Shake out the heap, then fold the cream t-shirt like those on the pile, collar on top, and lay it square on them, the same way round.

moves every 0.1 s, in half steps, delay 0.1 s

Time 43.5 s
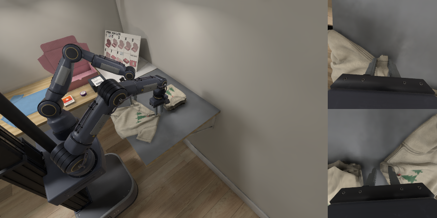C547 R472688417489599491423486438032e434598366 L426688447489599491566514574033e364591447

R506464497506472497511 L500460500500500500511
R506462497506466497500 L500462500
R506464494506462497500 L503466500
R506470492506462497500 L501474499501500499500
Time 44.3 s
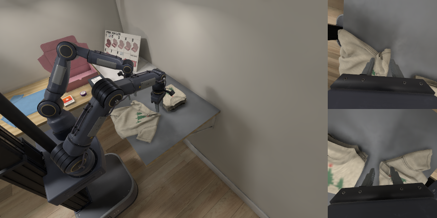C547 R475675415495600495462493408043e433592359 L427677446491599493566511574044e361587445

R503478480503464497503 L505484490502498496500
R501482480503462497500 L506486489502498496500
R501482477501462499500 L506486489504498496500
R501486477503462500500 L506486489504498496500
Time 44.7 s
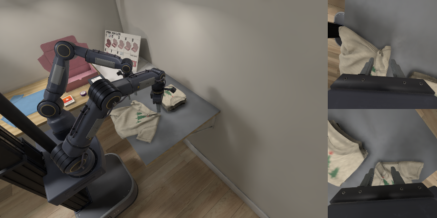C547 R476672411497600496488496401046e433589353 L428674444493600495565508576049e360585444

R499486479503462500500 L505488487
R499486479503462500500 L505488487502500496500
R499486479504462499500 L506490489503500494500
R496488479503464497500e504494472 L505492490504498496500
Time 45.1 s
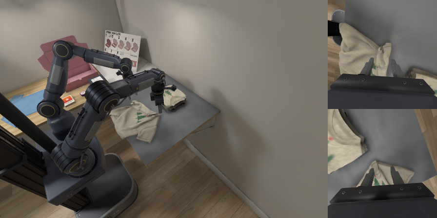C547 R476669407498600497515498401046e433587348 L430671442496600497565505576049e359584442

R495490480501462499503 L505494490503498497500
R493494484503462500500 L505494490503498497500
R493496487503462500500 L505496490502498496500
R492498488501464499500 L503498489
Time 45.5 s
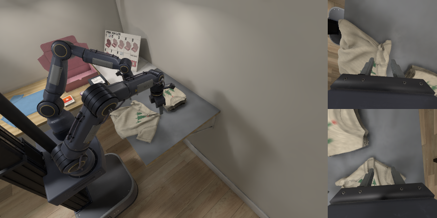C547 R475667403500600499542500409049e433585342 L431670440499600499564501577049e359583440

R492498488500462500500 L502500490501498499504
R490500490500462500500 L503500492
R492502488500462500500 L505500490500496500500
R493504490500464500505 L505500490
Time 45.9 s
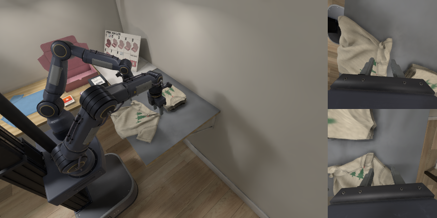C547 R474668401500600500565500424049e433584339 L432671438499600500563500578051e359583439

R492502491500464500500 L503500492500498500500
R490502490500462500500 L503500492500498500500
R492504488500462500503 L505498490
R490508490500462500500 L503498489500498500500
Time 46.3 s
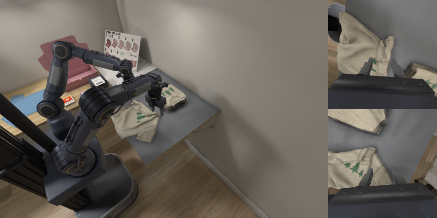C547 R473669399500600500583500444054e434584336 L433671436499600500561501579053e361583438

R489508491500462500500 L502500490500498500500
R489510491500462500500 L500500492500498500500
R492510488500462500500 L502500490500498500500
R492512488500462500500 L502502490500496500500
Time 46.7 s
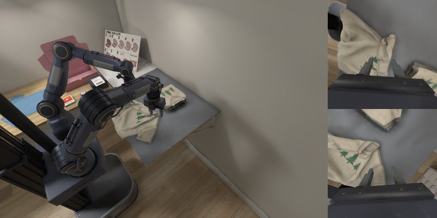C547 R471671397500600500595500469052e434584334 L434671434499600500560501580053e362583437

R492512491500464500500 L503504492501496499504
R492512491500466500500 L502502493
R492512491500470500505 L500502492
R493510493500476500500
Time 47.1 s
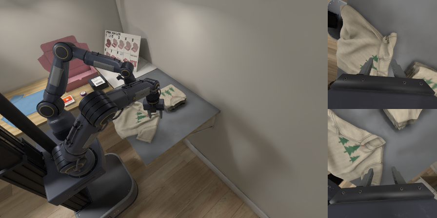C547 R470674395500600500600500494052e435584332 L435672433500600500558500581057e362583436

R496506496500484500500 L500500494500498500497
hold
R499500499500498500497
hold
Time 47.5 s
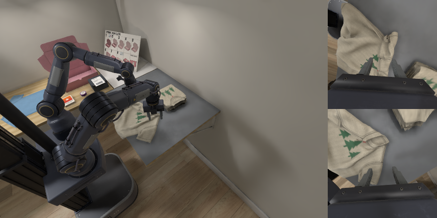C547 R469675394500600500600500504057e435585331 L436672432499600500558500582054e363584436

hold
hold
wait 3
L504504493499502499503
L512512486497502497494
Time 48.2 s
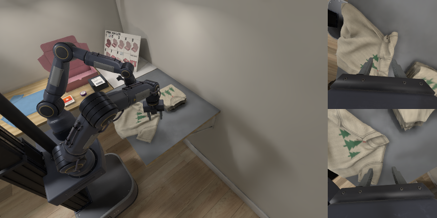C547 R469675394500600500600500504054e436585331 L435672432499600500558500582054e363584436

L519522479494500494500
L522528477495500491489
L520534475495502491500
L518536478495502491484
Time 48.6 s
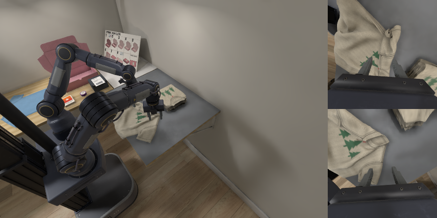C547 R469675394500600500600500504054e436585331 L439676428503600497558500581057e366586436

L515540483494502494500
L509540489496500496500
L504538493
L502538496
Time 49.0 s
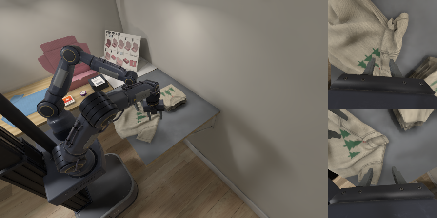C547 R469675394500600500600500504054e436585331 L443684425507600494559501581041e370589436

L499532499
L497522500
L497510500
hold
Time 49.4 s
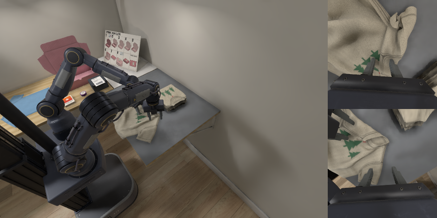C547 R469675394500600500600500504054e436585331 L443691424507600494559501581041e372591437

hold
L499498499500500500497
L499498499500500500496
L497500500500500500509
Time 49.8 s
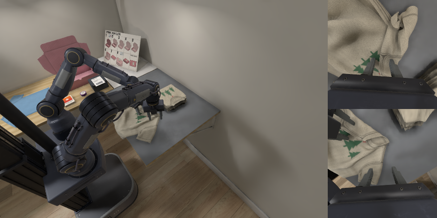C547 R469675394500600500600500504054e436585331 L443692424507600494559501581038e373592437

L497502500
L497504500
L497504500
L497504500
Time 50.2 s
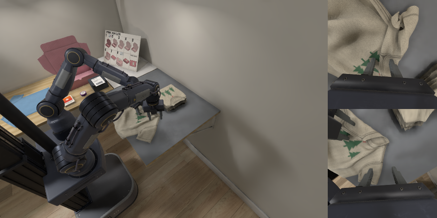C547 R469675394500600500600500504054e436585331 L443692424507600494559501581040e373592437

L497504500
L497504500
L497498500
hold
